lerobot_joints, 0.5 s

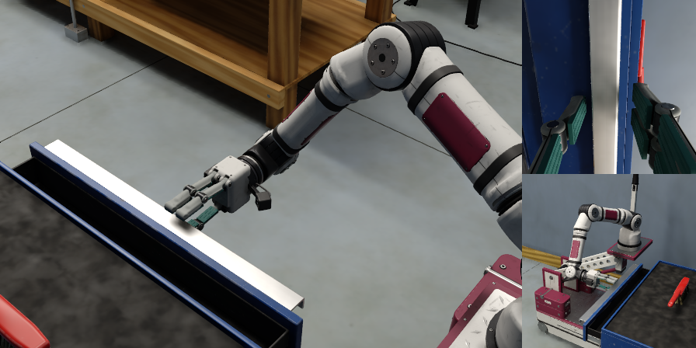R joints 109 65 17 87 72 83 -59, 458 -568 139, 100 0 0, 0 0 100, 45. Torso joints 370. Camera 1038 79 959, -59 -49 -64, -65 76 2
{"j1.pos": 109.3, "j2.pos": 65.5, "j3.pos": 16.6, "j4.pos": 86.5, "j5.pos": 71.6, "j6.pos": 83.3, "j7.pos": -58.5, "grip.pos": 37, "t1.pos": 369.8}

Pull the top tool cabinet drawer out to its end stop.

{"j1.pos": 108.4, "j2.pos": 65.4, "j3.pos": 17.1, "j4.pos": 87.1, "j5.pos": 72.5, "j6.pos": 82.1, "j7.pos": -58.8, "grip.pos": 37, "t1.pos": 369.9}
